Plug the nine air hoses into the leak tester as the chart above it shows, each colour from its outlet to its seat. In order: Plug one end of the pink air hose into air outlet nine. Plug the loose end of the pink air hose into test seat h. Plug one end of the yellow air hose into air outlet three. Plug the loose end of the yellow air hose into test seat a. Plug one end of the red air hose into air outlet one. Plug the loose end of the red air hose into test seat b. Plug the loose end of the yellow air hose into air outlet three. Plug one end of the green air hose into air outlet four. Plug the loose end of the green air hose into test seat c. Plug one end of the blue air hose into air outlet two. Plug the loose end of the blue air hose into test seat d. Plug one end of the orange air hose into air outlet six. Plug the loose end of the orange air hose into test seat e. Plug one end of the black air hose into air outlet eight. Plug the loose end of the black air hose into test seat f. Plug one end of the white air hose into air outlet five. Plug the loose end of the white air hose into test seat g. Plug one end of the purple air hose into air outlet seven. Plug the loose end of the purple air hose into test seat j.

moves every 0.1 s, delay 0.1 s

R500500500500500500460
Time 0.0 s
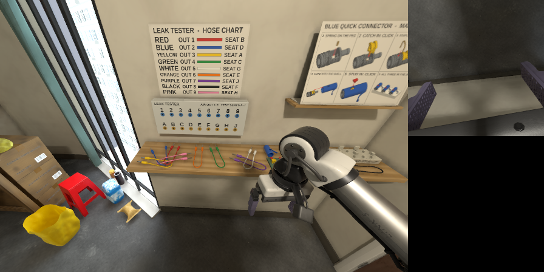C533 R549598305500600500400500493110e590577233

R493497506498510502460e498476499
R483494514495525505460e490438499
R477491520494534507500e487433505
R475490523495537508500e489454514
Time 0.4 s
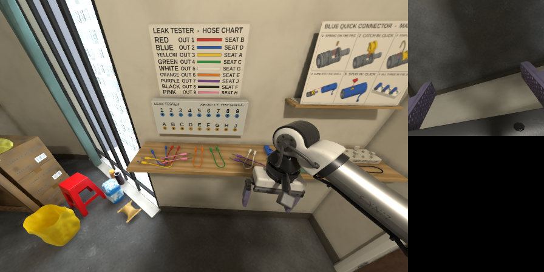C533 R545597308497600496401497511110e588564233

R474489525496537509460e493472518
R473489525496537510460e496483518
R473489525497537511460e501499518
R473489526498537512469e503505514
